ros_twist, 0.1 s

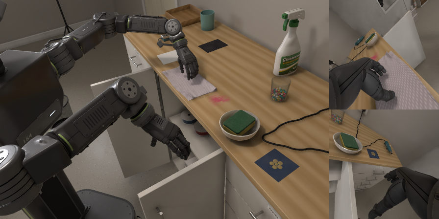R 548 26 1015, 0 0 -100, 100 0 0, 81, tips 13 -10 103, 18 89 104, 3 90 105, -11 90 102, -24 88 86. L 433 519 917, 0 0 -100, -74 68 0, 50, tips 12 -8 105, 18 -71 106, 4 -71 106, -11 -71 102, -23 -73 91. Camera 773 -417 1562, -35 69 -64, 93 35 -13

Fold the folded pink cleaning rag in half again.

right_twist: {linear: {x: 0.000, y: 0.000, z: 0.000}, angular: {x: 0.00, y: 0.00, z: 0.00}}
right_gripper: {position: 0.081}
right_thumb: {thumb_x: 0.000, thumb_y: 0.000, thumb_z: 0.000}
right_index: {index_x: 0.000, index_y: 0.000, index_z: 0.000}
right_middle: {middle_x: 0.000, middle_y: 0.000, middle_z: 0.000}
right_ring: {ring_x: 0.000, ring_y: 0.000, ring_z: 0.000}
right_little: {little_x: 0.000, little_y: 0.000, little_z: 0.000}
left_twist: {linear: {x: 0.004, y: 0.001, z: -0.034}, angular: {x: 0.00, y: 0.00, z: 0.00}}
left_gripper: {position: 0.050}
left_thumb: {thumb_x: 0.000, thumb_y: 0.000, thumb_z: 0.000}
left_index: {index_x: 0.000, index_y: 0.000, index_z: 0.000}
left_middle: {middle_x: 0.000, middle_y: 0.000, middle_z: 0.000}
left_ring: {ring_x: 0.000, ring_y: 0.000, ring_z: 0.000}
left_little: {little_x: 0.000, little_y: 0.000, little_z: 0.000}
